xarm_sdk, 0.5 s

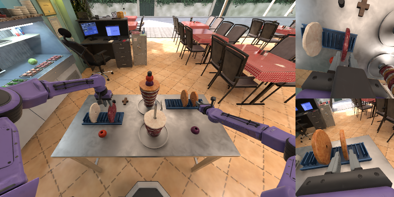R 686 -424 120, 91 1 -42, 1 -100 0, 28. L 602 282 195, 8 0 -100, 1 -100 0, 29. Base. Head 0 45. Camera 132 0 721, 71 0 -70, 0 -100 0
right.set_servo_cartesian([685.9, -424.5, 119.7, 179.9, -65.1, 0.5])
right.set_gripper_position(256)
left.set_servo_cartesian([601.8, 282.2, 195.2, 179.9, -4.8, 0.5])
left.set_gripper_position(258)
base.move(0.0, 0.0, 0.0)
head.move(0.1, 44.8)

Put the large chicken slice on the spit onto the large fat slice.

right.set_servo_cartesian([696.8, -424.4, 115.0, 179.9, -65.1, 0.5])
right.set_gripper_position(247)
left.set_servo_cartesian([601.9, 282.2, 195.3, 179.9, -4.8, 0.6])
